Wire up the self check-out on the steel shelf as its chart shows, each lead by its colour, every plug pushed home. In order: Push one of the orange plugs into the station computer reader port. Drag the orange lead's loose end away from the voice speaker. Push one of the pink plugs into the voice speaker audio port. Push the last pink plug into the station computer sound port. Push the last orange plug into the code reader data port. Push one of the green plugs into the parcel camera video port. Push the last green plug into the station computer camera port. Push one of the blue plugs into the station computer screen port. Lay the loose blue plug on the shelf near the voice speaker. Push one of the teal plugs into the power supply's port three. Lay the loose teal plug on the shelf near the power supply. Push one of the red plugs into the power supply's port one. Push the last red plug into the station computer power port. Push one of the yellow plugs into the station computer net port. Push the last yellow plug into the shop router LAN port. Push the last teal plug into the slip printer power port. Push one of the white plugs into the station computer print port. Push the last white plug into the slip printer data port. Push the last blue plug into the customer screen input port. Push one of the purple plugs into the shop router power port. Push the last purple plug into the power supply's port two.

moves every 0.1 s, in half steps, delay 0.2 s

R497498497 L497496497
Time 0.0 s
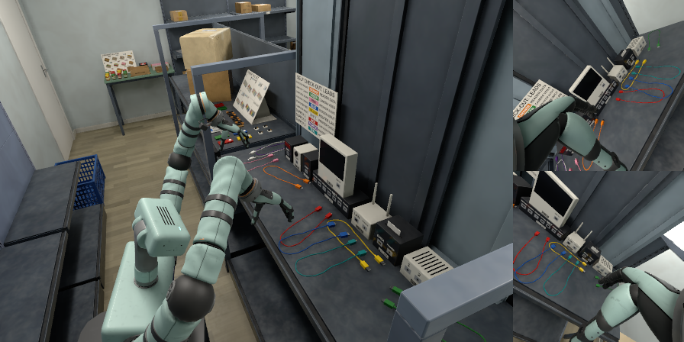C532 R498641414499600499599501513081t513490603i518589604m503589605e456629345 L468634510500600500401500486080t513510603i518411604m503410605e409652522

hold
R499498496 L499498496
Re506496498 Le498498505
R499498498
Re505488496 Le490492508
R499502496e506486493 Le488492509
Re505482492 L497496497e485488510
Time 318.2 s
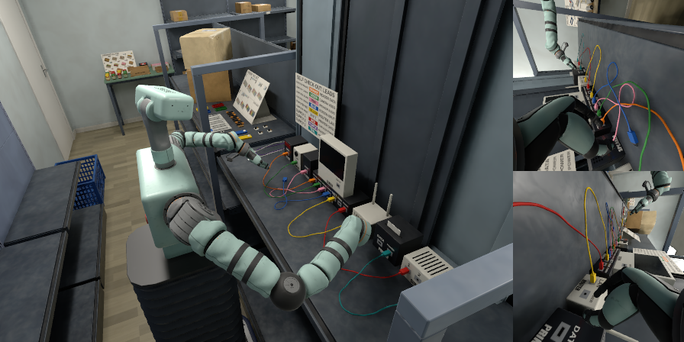C532 R577695456568569525465501594014t513521604i513559605m506537562e505665373 L494690566557572539443501582014t513480604i513442605m505464562e392662593

hold
hold
hold
hold
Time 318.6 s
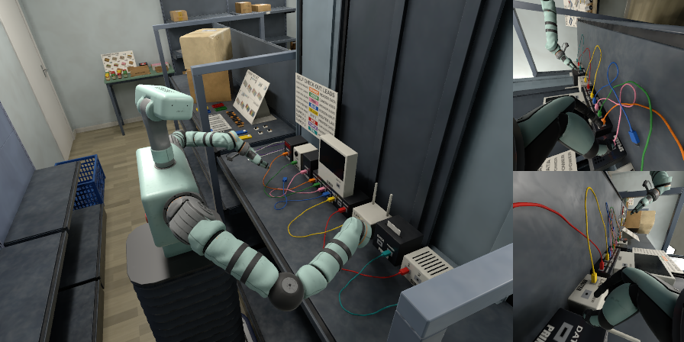C532 R579696451567569526465499594014t513521604i513559605m506537562e505665373 L496688561557571541443499582014t513480604i513442605m505464562e393662594

hold
hold
hold
hold
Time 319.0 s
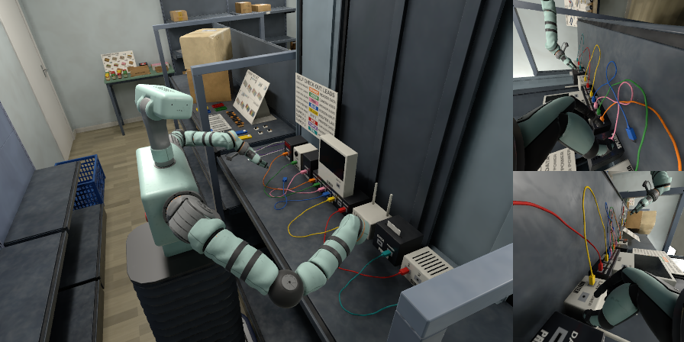C532 R578695454567569525465500594014t513521604i513559605m506537562e505665374 L494689564557572540443500582014t513480604i513442605m505464562e392662594

Le501510497
Le501542485
Le506576470
Le510590458
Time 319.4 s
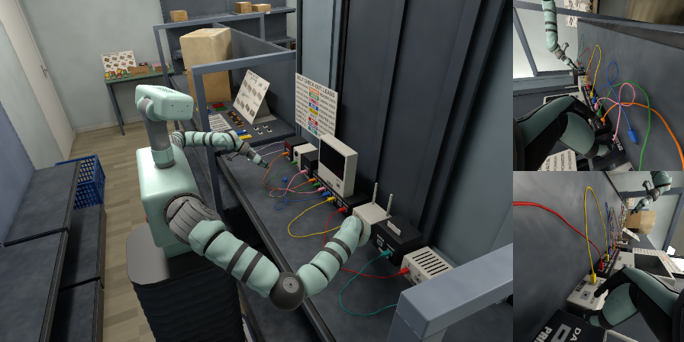C532 R579696453567569526465500594014t513521604i513559605m506537562e505665374 L495688563557572540443500582014t513480604i513442605m505464562e392666592

Le517594449
Le523590442
Le529584435
Le535578429
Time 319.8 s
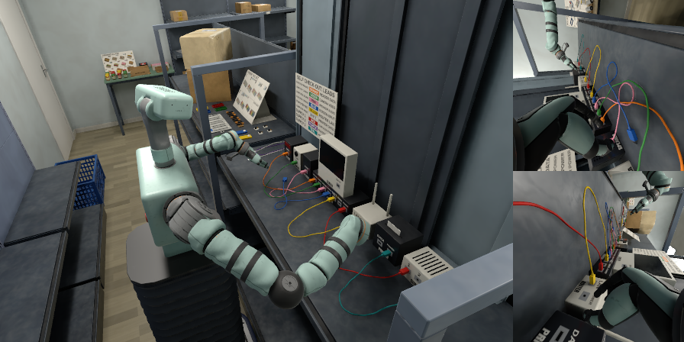C532 R578696453567569525465500594014t513521604i513559605m506537562e505665374 L495689563557572540443500582014t513480604i513442605m505464562e395685582

Le538566430
hold
Le512512487
hold
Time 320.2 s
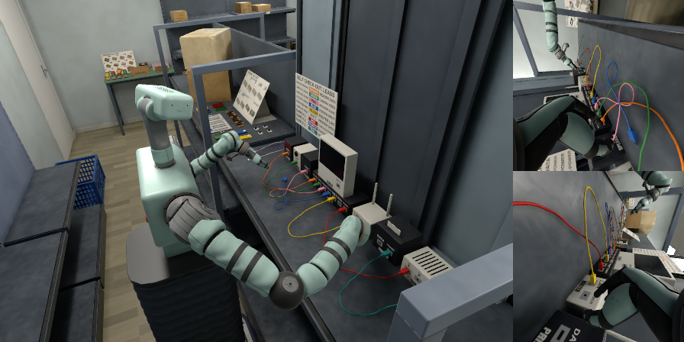C532 R579696453567569525465500594014t513521604i513559605m506537562e505665374 L495689563557572540443500582014t513480604i513442605m505464562e401698569

hold
hold
R488494496500502500500 L494496513499500503500t500502500i500498500
R476490492500504500500 L492496529496502506500
